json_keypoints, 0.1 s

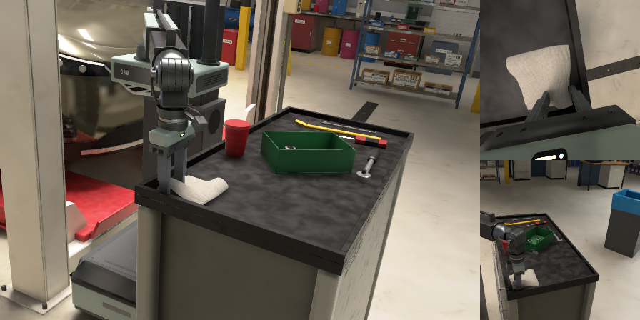R 679 468 961, -5 0 -100, 100 -5 -5, 48. Camera 1512 963 1414, -86 -35 -36, -41 91 9
{"arm": {"points": [685.0, 468.0, 1080.8, 645.4, 469.6, 962.6, 712.8, 466.1, 959.3]}}

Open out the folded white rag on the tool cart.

{"arm": {"points": [689.7, 467.8, 1079.6, 652.7, 469.4, 961.3, 715.2, 466.2, 958.2]}}
